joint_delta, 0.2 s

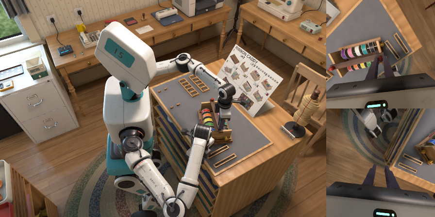R joints 80 63 -57 127 -78 112 117, 339 -271 193, 0 0 -100, 79 61 0, 32. L joints 104 -2 -96 61 104 -91 55, 508 -47 173, 1 0 -100, -14 -99 0, 18. Torso joints 345. Base. Camera 174 -797 1212, 3 66 -75, 99 -11 -6

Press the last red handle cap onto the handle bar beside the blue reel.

R499501500501499499500500 L507496483493518507553482 T501 B500500500
